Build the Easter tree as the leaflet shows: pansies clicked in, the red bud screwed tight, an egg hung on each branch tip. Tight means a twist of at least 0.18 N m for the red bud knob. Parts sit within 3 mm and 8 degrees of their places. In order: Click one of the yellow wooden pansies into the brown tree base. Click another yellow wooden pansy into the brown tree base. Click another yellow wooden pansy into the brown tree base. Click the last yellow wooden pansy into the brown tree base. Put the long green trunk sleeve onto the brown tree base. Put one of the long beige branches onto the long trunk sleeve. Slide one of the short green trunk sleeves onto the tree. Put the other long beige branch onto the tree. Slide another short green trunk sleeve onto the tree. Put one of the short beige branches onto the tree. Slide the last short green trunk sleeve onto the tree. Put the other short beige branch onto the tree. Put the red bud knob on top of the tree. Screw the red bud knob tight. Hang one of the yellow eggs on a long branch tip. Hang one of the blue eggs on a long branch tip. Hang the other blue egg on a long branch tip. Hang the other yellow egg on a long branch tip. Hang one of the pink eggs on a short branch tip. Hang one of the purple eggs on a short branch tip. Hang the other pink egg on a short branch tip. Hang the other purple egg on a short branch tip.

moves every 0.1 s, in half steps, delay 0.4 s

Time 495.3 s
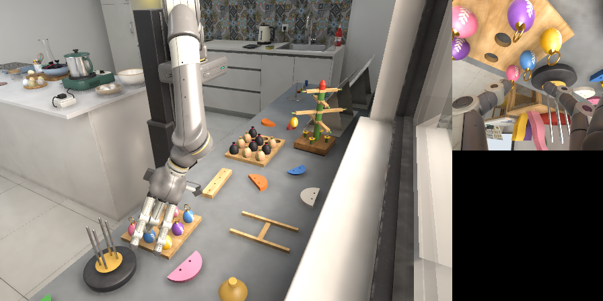C529 R435644410446584492516500401054t500460676i530624657m500537678r470622659e465513483

R500514503t500501500i500500499m500499500r500503497
R498522504t500504499i500498502m500494499r500501499
R500530503t500502500i500502498m500500501r500506495
R500536503t500502500i500500501m500496500r500504496
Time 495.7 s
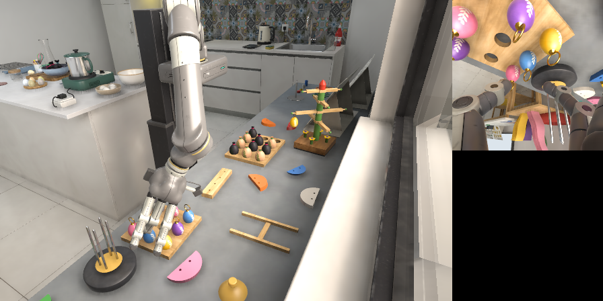C529 R435644410447584491516500401051t500461676i530624658m500536678r470621661e465514483

R500536503t500499501i500501499m500501501r500505495
R500530500t500500501r500504496
R500526500
R498522501t500501500r500505496
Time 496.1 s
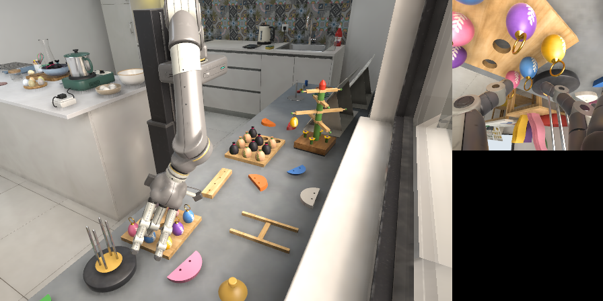C529 R435651411446584492516500401045t500464675i530624658m500533678r470621660e466519482

R498518501r500505496
R500510500
R501504502
R501502502
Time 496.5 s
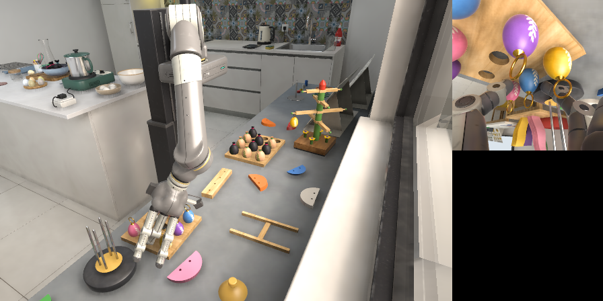C529 R435657411446584492516500401046t500464676i530625657m500533678r470621660e466524481

hold
hold
Rt500501500m500499500r500501499
Rt500505500m500494500
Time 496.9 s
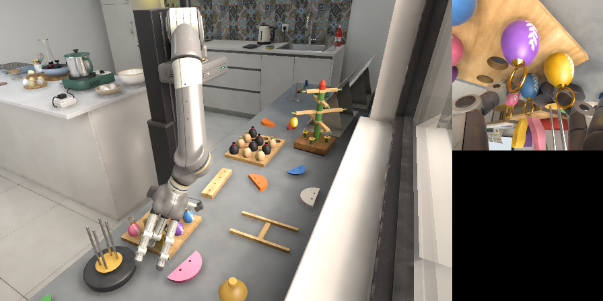C529 R435658411447584491516500401046t500464676i530625657m500533678r470624658e466525481

hold
Rt500505500
Rt500505500m500499500
Rt500501500m500498500
Rt500503499i500497502m500494498r500500499
Ri500494505m500493498r500497503
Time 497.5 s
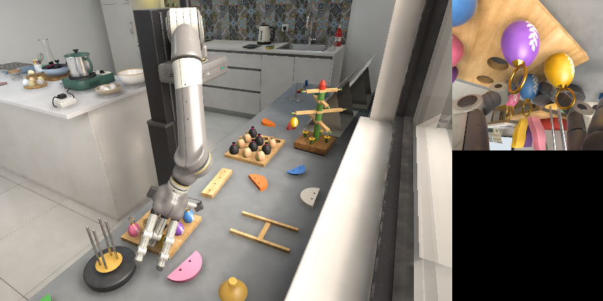C529 R435658411447584491516500401037t500468676i530625657m500529678r470623659e466525481

Rt500503499i500493506m500492498r500495504
Ri500492506r500496503
Ri500492506r500496503
Ri500492506r500494504
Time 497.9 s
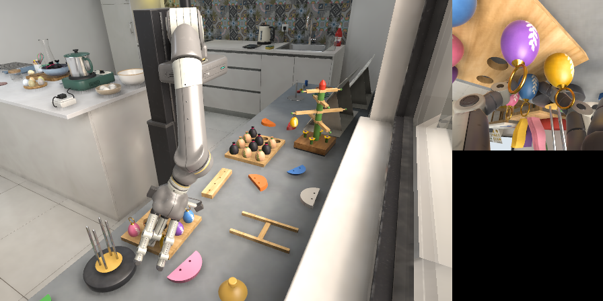C529 R435658411447584491516500401033t500471675i530621660m500527678r470619662e466525481

Ri500492505r500494504
Ri500493504r500495504
Ri500496502r500494503
Ri500498501r500496502
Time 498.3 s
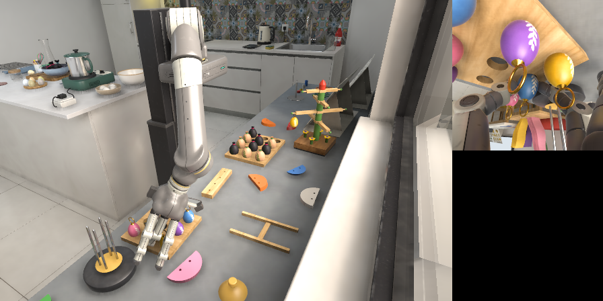C529 R435658411447584491516500401032t500471675i530613666m500526678r470615665e466525481

R498494501i500499501r500500499
R498486501r500498501
R500474500
R500460497
